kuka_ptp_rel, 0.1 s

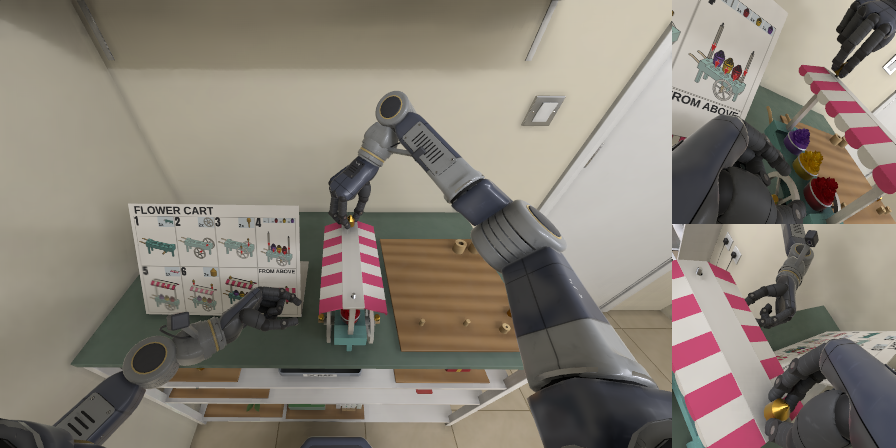R joints 10 90 -60 44 107 -108 -79, 532 -32 257, 0 0 -100, -54 84 0, 12, tips 15 32 125, 24 60 126, 6 58 125, -10 44 56, -22 42 51. L joints 107 54 -122 122 113 -27 7, 363 90 149, -2 -97 -26, -100 2 0, 14, tips 15 -26 124, 15 -68 126, 7 -44 74, -10 -40 66, -22 -40 59. Torso joints 540. Base. Head 0 41. Camera 117 1 609, 75 0 -66, 0 -100 0

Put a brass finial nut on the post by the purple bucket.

R: PTP_REL {A1 0.04, A2 -0.19, A3 -0.03, A4 0.02, A5 -0.12, A6 0.09, A7 -0.14}
R: GRIP(0.0)
L: GRIP(14.6)
